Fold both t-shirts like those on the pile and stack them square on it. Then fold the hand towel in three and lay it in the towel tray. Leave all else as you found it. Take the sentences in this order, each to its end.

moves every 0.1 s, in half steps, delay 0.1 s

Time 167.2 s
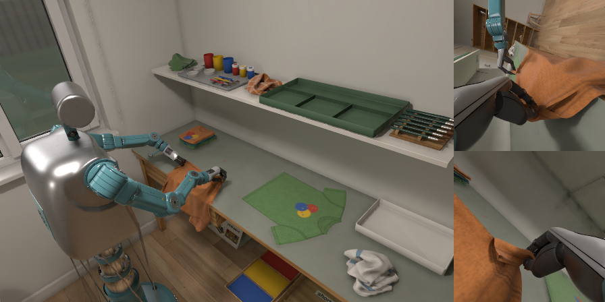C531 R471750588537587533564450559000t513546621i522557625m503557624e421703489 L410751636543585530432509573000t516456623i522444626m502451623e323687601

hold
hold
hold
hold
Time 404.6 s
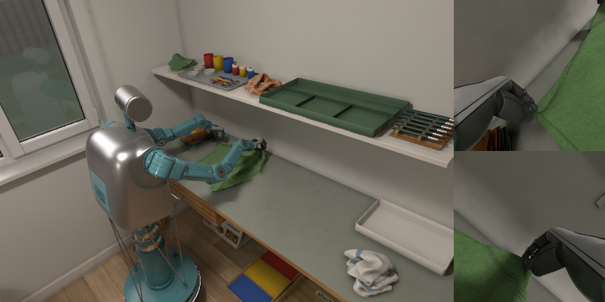C531 R532745650535588532565452559000t516545622i521557625m503553623e467716554 L467752700506600505421508439000t513448620i522450623m505442626e379713653

R496526499 L505518507500498502500
R493530495 L503518505
R492534490 L504516503500500502500
R494528491 L504514503
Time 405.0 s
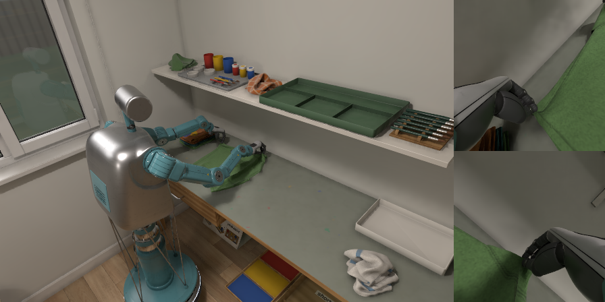C531 R531752649541583537561444556000t516545622i521557625m503553623e464720553 L468757701505600504421506439000t513448620i522450623m505442626e382711652

R493522493 L504510503
R497512495 L502506502
R498504498
hold
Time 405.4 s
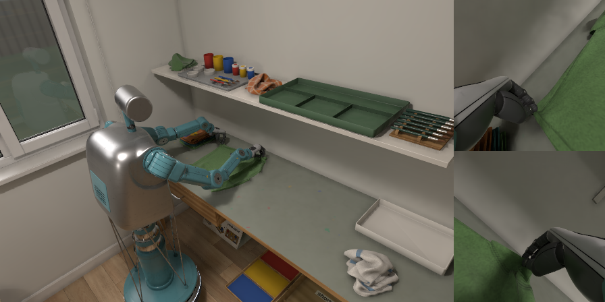C531 R530755648541583537561444556000t516545622i521557625m503553623e462723552 L468759702504600504421506439000t513448620i522450623m505442626e383709651

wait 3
R500502500
Rt504525487i498478490m501493497
R496502497t501504497i499493497m501503500
R494502497t499493502i499500500m501505502
R495502495t498484502i498507500m501511501
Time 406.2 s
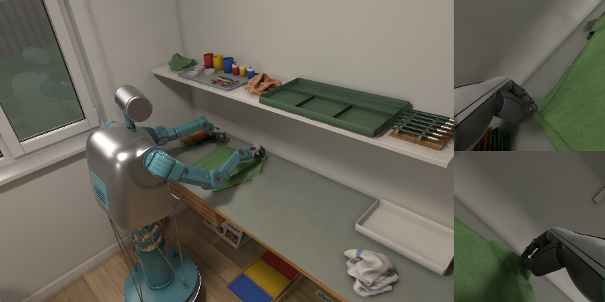C531 R530755648541583537561444556000t517545622i523557625m503553624e462723552 L468759702504600504421506439000t513448620i522450623m505442626e383709651

R495498495t499488502i499504500m500506501
R495490495497500504500t500489501i499508500m500507500
R495480495495500507500t500497500i500502500m500502500
R493462493492500511500t501494500i500507500m500506500
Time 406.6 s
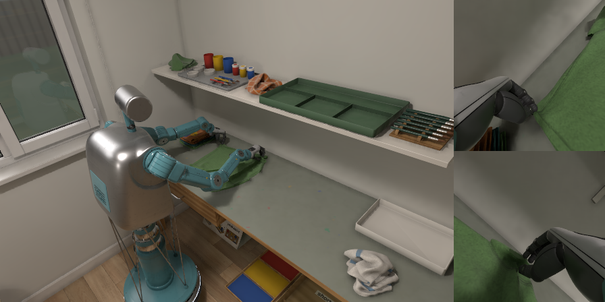C531 R528755647541584537562445557017t515531624i521562625m504563625e462724550 L468759702504600504421506439000t513448620i522450623m505442626e383709651

R492448490492500511500t500498500i500502500m500502500
R488444487492498511500t500493500i500507500m500507500
R487454483489498512500t500490500i500510500m500510500e527484485
R484468478487494512500 L500500500500500502500
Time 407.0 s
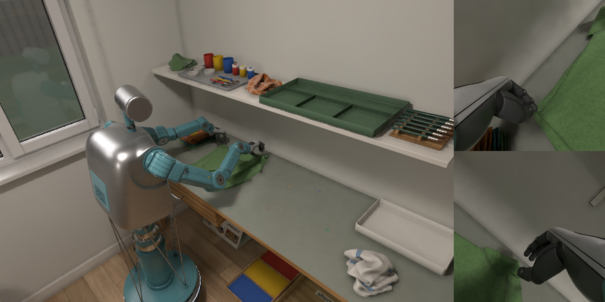C531 R527747645535588533565452559025t515527624i521567625m504567625e466722547 L468759702504600504421506439000t513448620i522450623m505442626e383709651

R483480474487492512500
R478486467487490512500
R475484460488490510500
R469486451488488510500
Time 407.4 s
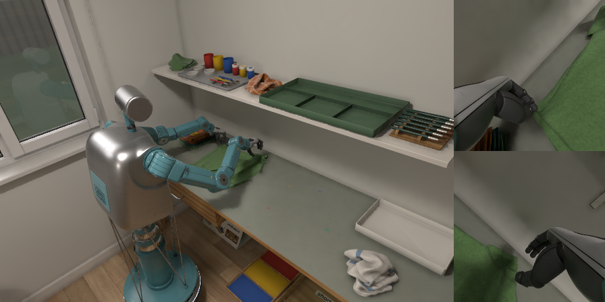C531 R523741640526593526566463566044t515517624i521577625m504577625e471720543 L468759702504600504421505439000t513448620i522450623m505442626e384709651

R466488444487488512500
R465490438487490512500
R464492434486490511500
R459494429486490511500
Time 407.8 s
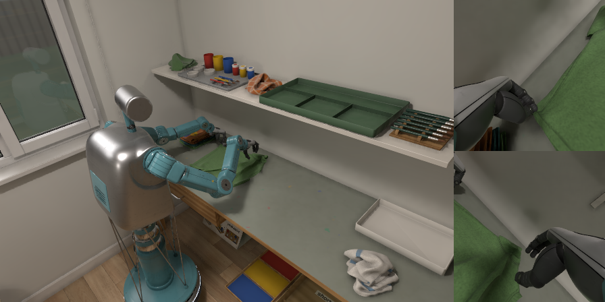C531 R516738629518596520562474574045t515517624i521577625m504577625e474721533 L468759702504600504421505439000t513448620i522450623m505442626e384709651

R452496421487490512500
R450496413487490512500
R452498411488490510500e508496426
R458500423490492510500
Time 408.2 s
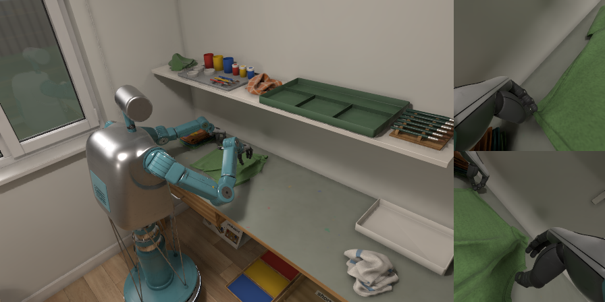C531 R506737613509599512558485580045t515517624i521577625m504577625e475723520 L468759702504600503421505439000t513448620i522450623m505442626e384709651

R465502440492494509500
R480502466495496505500
hold
hold
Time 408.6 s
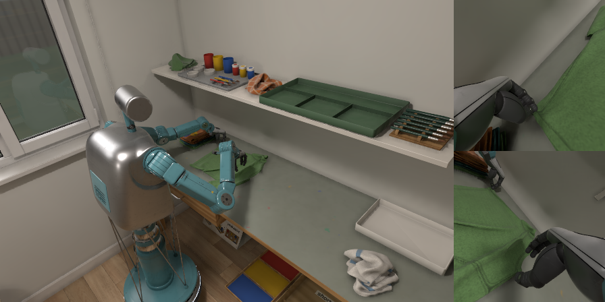C531 R497737598503600506553493584045t515517624i521577625m504577625e476722509 L468759702504600504421505439000t513448620i522450623m505442626e384709651

hold
hold
R503516505498504500500t500503500i500499500
R506532509496506501500t501508500i500496500m500498500
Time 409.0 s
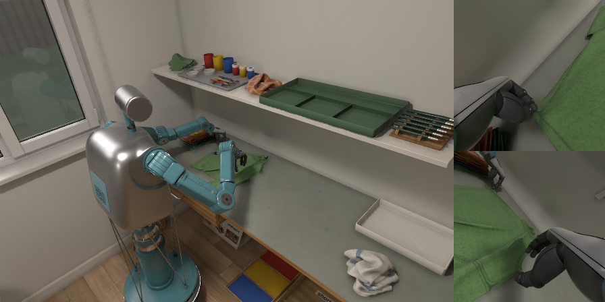C531 R497737597502600505553494584045t515517624i521577625m504577625e476722509 L468759702504600504421505439000t513448620i522450623m505442626e384709651

R508546514495510503500t500502500i500499500m500500501
R509552516495512503500t500509498i500494499m500496499
R508552514495512503500t500499500i500498500m500498500
R507548507496512501500t500502500i500498500
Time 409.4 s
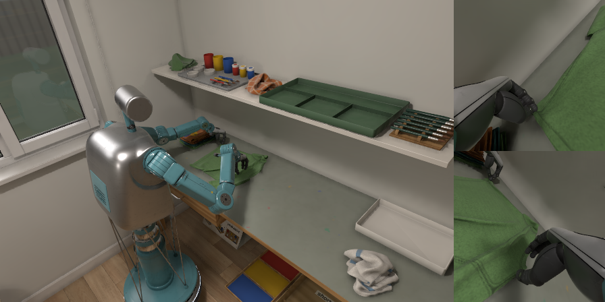C531 R498744599501600502558497581039t515522624i521575625m504576625e474725512 L468759702503600504421505439000t513448620i522450623m505442626e384709651

R502542502498510500500t501511498i500493499m500496499
R500536500498508500500t500501500i500497500m500496500
R500530500500506500500t500503500i500497500m500498500
R500526500500506500500t500508498i500494499m500496499
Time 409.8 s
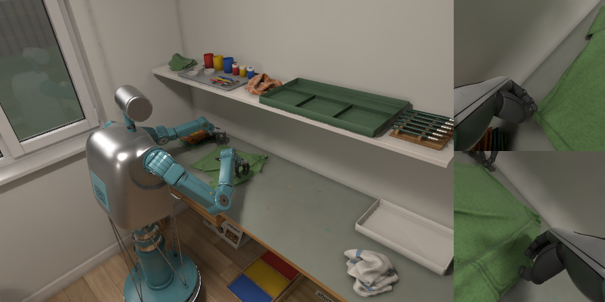C531 R499755601500600499565501576024t516530623i521568624m504571624e471727513 L468759702504600504421505439000t513448620i522450623m505442626e384709651

R500520500t500496501i500502501m500501501
R500514500500504500500t500502500i500498500m500498500
Rt499493502i500503501m500499501
hold
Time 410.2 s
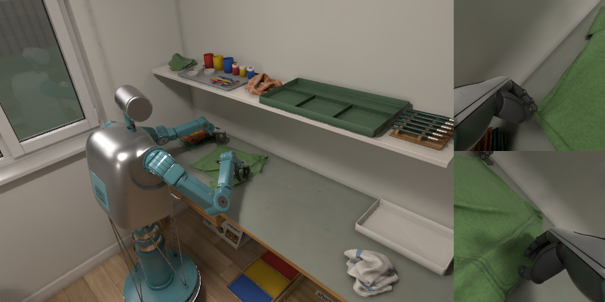C531 R499759601500600499567501574023t516530623i521567625m504570625e469729513 L468759702504600504421505439000t513448620i522450623m505442626e384709651

hold
hold
hold
R500504500
R500508500
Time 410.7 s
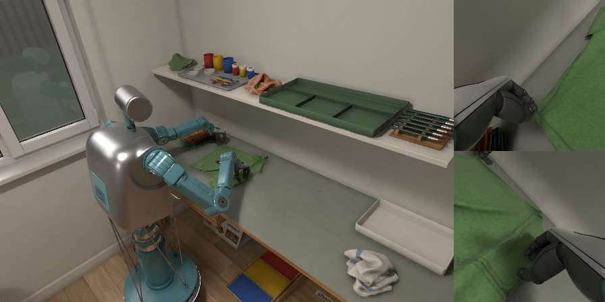C531 R499760601500600499568501574028t515525625i521568625m504568625e469729513 L468759702504600504421505439000t513448620i522450623m505442626e384709651

R500510500
R500506500
R500506500
R500506500
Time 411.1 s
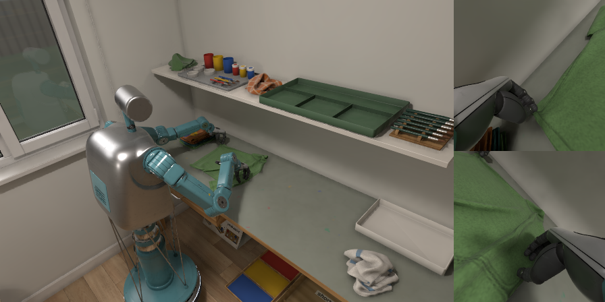C531 R499761601500600499568501574028t515525625i521568625m504568625e469730513 L468759702504600504421505439000t513448620i522450623m505442626e384709651

R500508500
hold
Rm500501500
Ri501501500
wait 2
Rt500502499
Rt501510498i499495499m500498499
R500506500t502518495i499490497m500495498
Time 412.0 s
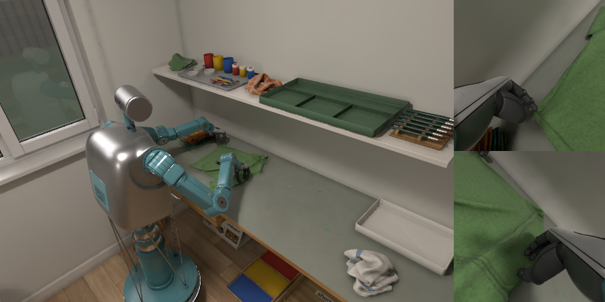C531 R499761601500600500568500574028t515525624i521568625m504568625e468730513 L468759702504600504421505439000t513448620i522450623m505442626e384709651

Rt502525492i499485496m500492498
R498504500t503525489i500483494m500491497
Rt502519492i500486495m500492498
R498504500t501513495i499488496
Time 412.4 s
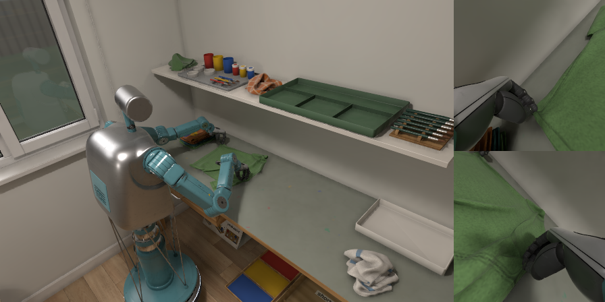C531 R499762601500600499568500574000t517546618i521557623m504560622e468730513 L468759702504600504421505439000t513448620i522450623m505442626e384709651

Rt500506499i499493498m500497500
R500506500t500501501i499496500m500498501
R500506498t500497502i500498500m500499501
Rt500495503i500499500
Rt500495503i500500501m500500501
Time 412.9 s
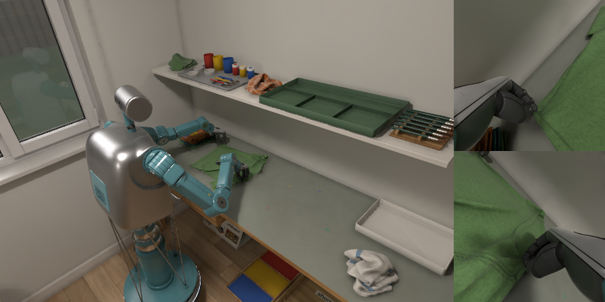C531 R499762601500600500568500574000t516547620i520555623m504557623e468730513 L468758702504600504421505439000t513448620i522450623m505442626e384709651

Rt500495502
Rt500495501i500502501m500502501
Rt500492502i501505501m500503501
R500506498t500491502i501506501m500504501
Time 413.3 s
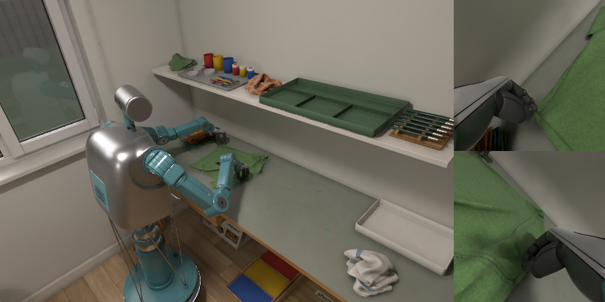C531 R499762601500600500568500574000t515542622i520555624m504557624e468730513 L468759702504600504421505439000t513448620i522450623m505442626e384709651

Rt500491502i501507501
Rt500491502i500507502m500504502
Rt500496501i500504501m500502501
Rt500505499i500498500m500499500
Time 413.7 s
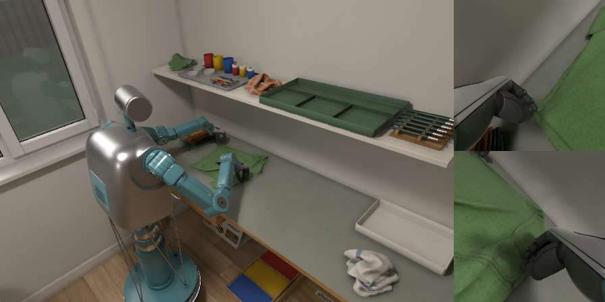C531 R499762601500600500568500574009t515536623i521560625m504560625e468730513 L468759702504600504421505439000t513448620i522450623m505442626e384709651

Rt501514496i500492498m500496499
Rt502519493i499488496m500494498
Rt503521490i499485494m500493497
R498504498t503523489i499484493m501492497
